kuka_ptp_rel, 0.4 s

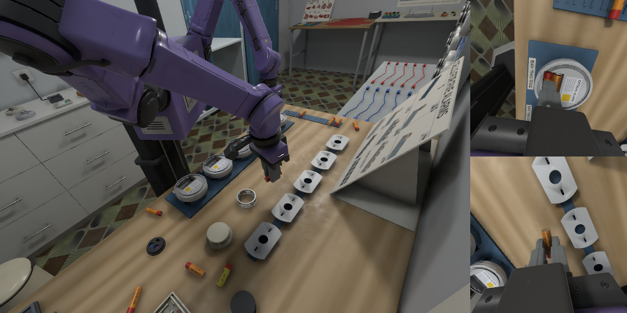R joints 161 43 8 130 -45 -50 12, 405 -255 86, 8 12 -99, 66 -75 -3, 13. L joints 155 2 22 130 -14 -33 106, 371 135 58, 0 0 -100, 85 -53 0, 0. Torso joints 730. Base. Camera 435 -666 485, -23 75 -62, 97 19 -13

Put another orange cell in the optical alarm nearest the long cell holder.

R: PTP_REL {A1 0.09, A2 0.00, A3 -0.06, A4 0.10, A5 -0.06, A6 0.05, A7 0.05}
R: GRIP(7.1)
L: PTP_REL {A1 1.55, A2 1.59, A3 -0.35, A4 -0.75, A5 1.21, A6 -3.18, A7 -0.37}
L: GRIP(15.0)
